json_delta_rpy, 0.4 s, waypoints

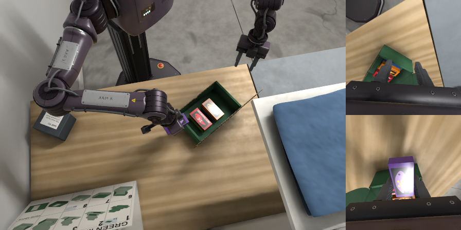R 478 -223 115, 6 27 -96, -97 22 0, 43. L 510 134 173, 12 -27 -96, 90 44 -1, 51. Base. Camera 672 -443 1054, -23 24 -94, 71 71 1

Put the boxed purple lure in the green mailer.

{"right": {"position": {"x": 42.2, "y": 113.2, "z": 0.0}, "rotation": {"roll": -0.2, "pitch": -0.3, "yaw": 6.4}, "grip": 0.31}, "left": {"position": {"x": -0.5, "y": -0.2, "z": -1.2}, "rotation": {"roll": 0.0, "pitch": 0.2, "yaw": -0.1}}, "base": {"forward": 0.0, "left": 0.2, "turn_left": 0.0}}
